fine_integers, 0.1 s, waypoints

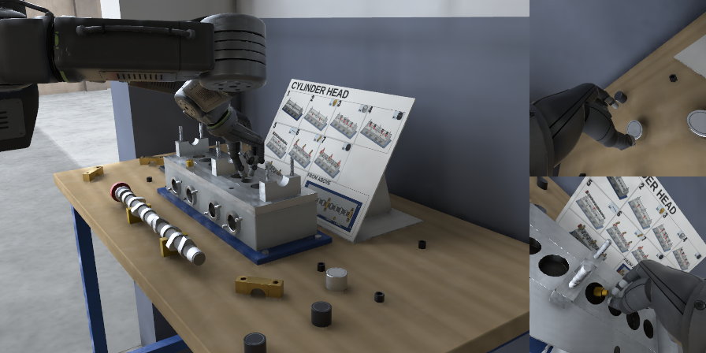R 524 -53 114, 3 0 -100, 100 -6 3, 0, tips 13 30 104, 14 48 105, 5 37 63, -8 33 55, -18 33 50. L 700 308 74, 0 0 -100, -98 -17 0, 36, tips 12 -6 105, 12 -73 105, 5 -36 62, -8 -33 55, -18 -32 50. Base. Camera 4 -1003 442, 49 82 -30, 85 -52 -3
52418,-5275,11432,22707,21437,301,0,1268,3045,10435,1357,4845,10525,523,3655,6253,-803,3346,5540,-1782,3273,4996,70048,30785,7435,-24057,20189,-25,3596,1245,-608,10484,1233,-7292,10536,541,-3635,6248,-835,-3341,5541,-1800,-3244,4988,0,0,0

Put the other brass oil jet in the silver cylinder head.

52371,-4767,11252,23152,20643,456,0,1277,3080,10453,1376,4828,10567,522,3651,6174,-806,3353,5458,-1755,3279,4945,70078,30773,7407,-24004,20268,-5,3534,1178,-633,10451,1229,-7295,10533,542,-3648,6197,-841,-3343,5540,-1779,-3235,4984,40,1,6
